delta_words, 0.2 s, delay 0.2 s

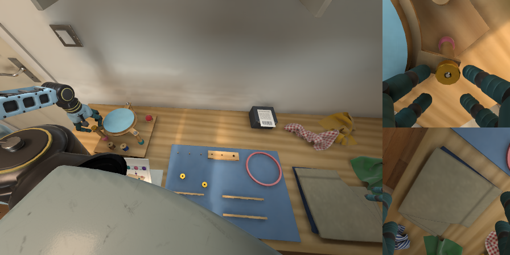R 542 435 6, 0 100 0, -52 0 85, 112, tips 19 -66 131, 19 66 131, -19 66 131, -19 -66 131. L -473 578 386, -6 100 6, -77 0 -64, 33, tips 19 25 131, 19 -24 131, -19 -24 131, -19 24 131. Base. Head 29 57. Camera 718, 0 84 54, 100 0 0

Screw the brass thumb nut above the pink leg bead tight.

R right 0i500500500m500500500r500500500 L left 1 near 1 ccw 4 open 1t500500500i500500500m500499500r500500500 E500499
